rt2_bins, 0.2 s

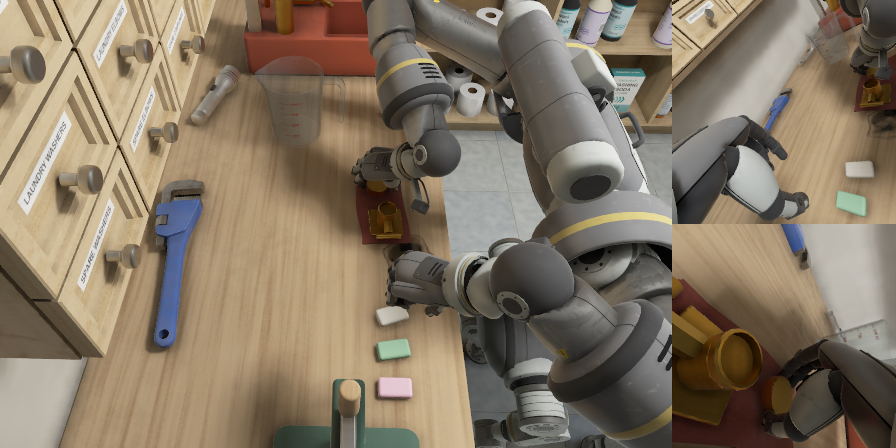R 546 -68 16, -10 -38 -92, 97 -26 0, 37, tips 13 18 104, 17 67 105, 3 67 105, -10 67 102, -23 68 91. L 520 270 185, 8 -6 -99, -81 57 -10, 25, tips 13 -13 104, 13 -66 105, 5 -36 62, -8 -34 55, -18 -33 50. Camera 606 612 773, 2 -61 -79, -100 -3 0

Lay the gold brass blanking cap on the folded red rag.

0 128 128 128 128 128 128 191 128 125 129 128 128 128 128 126 128 128 124 128 128 124 128 128 128 128 128 128 128 175 128 128 128 128 128 128 128 128 128 128 128 128 128 128 128
